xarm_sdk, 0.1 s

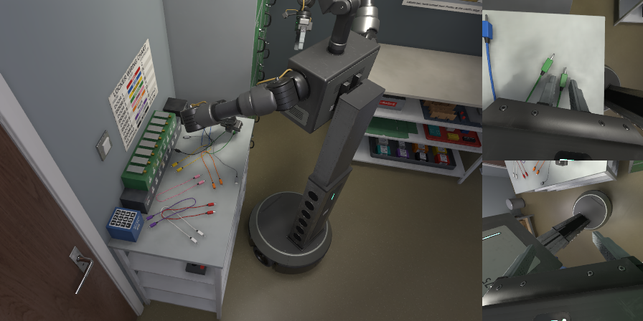R 317 -140 480, -34 43 -83, 59 -59 -55, 110. L 427 153 28, 17 -38 -91, -91 -41 0, 26. Base. Camera -506 1050 1348, 44 -46 -77, -68 -73 5
right.set_servo_cartesian([316.9, -140.2, 479.8, -146.5, -3.1, 42.9])
right.set_gripper_position(850)
left.set_servo_cartesian([427.4, 152.6, 28.2, 179.8, -24.8, -65.9])
left.set_gripper_position(199)
base.move(0.0, 0.0, 0.0)

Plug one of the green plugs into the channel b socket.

right.set_servo_cartesian([317.0, -140.5, 479.8, -146.5, -3.1, 42.9])
left.set_servo_cartesian([427.3, 153.2, 17.3, 180.2, -24.9, -66.0])
base.move(-0.1, 0.0, 0.0)
